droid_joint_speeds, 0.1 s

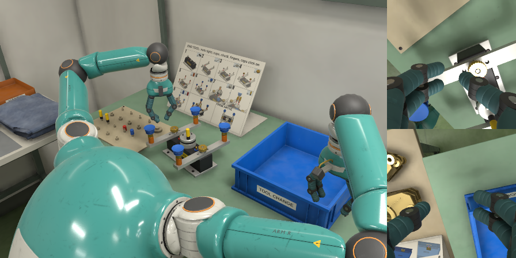R joints 107 111 -53 118 118 -106 -42, 368 -380 183, 0 0 -100, 15 99 0, 51, tips 0 -34 145, 12 34 147, -12 34 147. L joints 116 90 -66 114 -69 101 18, 437 286 138, -3 2 -100, 81 -59 -3, 17, tips 0 17 146, 12 -16 147, -12 -16 147. Torso joints 381. Camera -286 -602 774, 60 61 -52, 69 -72 -4

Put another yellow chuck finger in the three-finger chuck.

[0.00, 0.00, 0.00, 0.00, 0.00, 0.00, 0.01, 0.60, 0.000, 0.000, 0.000, 0.000, 0.000, 0.000, 0.000, 0.000, 0.000, -0.34, 0.64, -0.02, -0.08, -0.06, -0.17, -0.17, 0.87, 0.000, 0.000, 0.000, 0.000, 0.000, 0.000, 0.000, 0.000, 0.000, 0.000]
